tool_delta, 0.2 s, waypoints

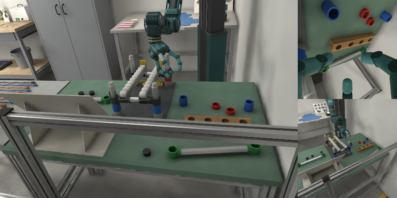R 55 468 936, 46 72 -52, 64 -67 -38, 54, tips 0 -35 153, 30 18 153, -30 17 153. Base. Camera 664, -6 54 84, 99 11 0

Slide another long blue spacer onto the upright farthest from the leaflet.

R531495508508520474500t500500500i500500500m500500500 B500500500
